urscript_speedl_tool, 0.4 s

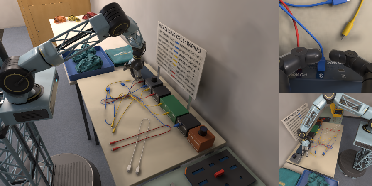R -30 858 1284, -11 99 2, -49 -8 87, 12, tips 0 -19 157, 30 123 159, 0 16 160, -30 124 158. Base. Camera 909, 1 62 79, 100 -1 0

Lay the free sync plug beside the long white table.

speedl(in_tool([0.097, 0.112, -0.002, 0.14, -0.17, 0.21]), a=5)
rq_move(213)
set_thumb([0.000, -0.021, 0.000])
set_index([0.000, 0.000, 0.000])
set_middle([0.000, 0.019, 0.000])
set_ring([0.000, 0.000, 0.000])
set_base([0.000, 0.000, 0.000])
